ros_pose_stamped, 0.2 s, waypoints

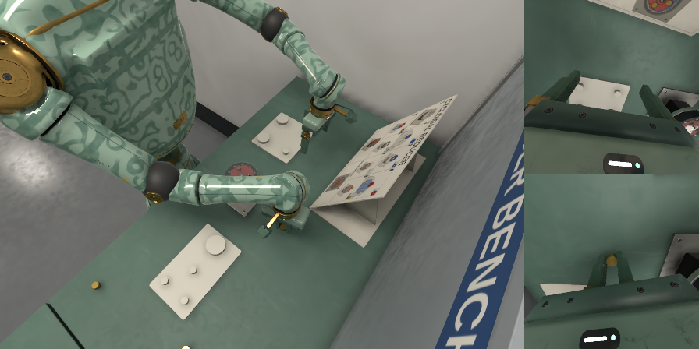R 509 -108 58, 1 0 -100, -100 3 -1, 19. L 494 186 111, 0 0 -100, -27 -96 0, 108. Base. Camera 582 -405 806, -22 49 -84, 91 41 -1
right_pose: {position: {x: 0.5089, y: -0.1078, z: 0.0582}, orientation: {x: -0.697, y: 0.717, z: -0.003, w: 0.004}}
right_gripper: {position: 0.0186}
left_pose: {position: {x: 0.4938, y: 0.1863, z: 0.1115}, orientation: {x: 0.991, y: -0.135, z: 0.001, w: 0.001}}
left_gripper: {position: 0.1076}
base: {forward: 0.0000, left: 0.0000, turn_left: 0.000}

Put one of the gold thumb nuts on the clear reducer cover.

right_pose: {position: {x: 0.4781, y: -0.0915, z: 0.0847}, orientation: {x: -0.776, y: 0.630, z: -0.001, w: 0.000}}
right_gripper: {position: 0.0093}
left_pose: {position: {x: 0.4935, y: 0.1862, z: 0.1116}, orientation: {x: 0.991, y: -0.134, z: 0.000, w: 0.001}}
